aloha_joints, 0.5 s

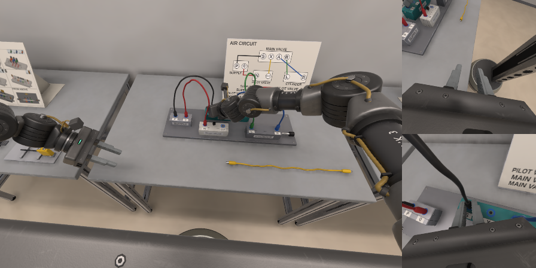R joints 81 11 -116 77 -18 -29 -64, 692 -2 73, 65 37 -66, 48 -88 -1, 14. L joints 90 80 -115 121 -35 27 -137, 362 306 155, 1 -77 -64, -100 -1 0, 34. Torso joints 790. Base. Head 5 54. Camera 118 6 657, 58 5 -81, 8 -100 0
[1.569, 1.395, -2.012, 2.105, -0.616, 0.468, -2.390, 0.31, 1.408, 0.191, -2.026, 1.340, -0.319, -0.509, -1.113, 0.12, 0.790, 0.000, 0.000, 0.000, 0.081, 0.949]

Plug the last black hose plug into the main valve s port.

[1.571, 1.394, -2.011, 2.103, -0.618, 0.470, -2.388, 0.31, 1.412, 0.187, -2.020, 1.332, -0.350, -0.488, -1.105, 0.00, 0.790, 0.000, 0.000, 0.000, 0.080, 0.949]
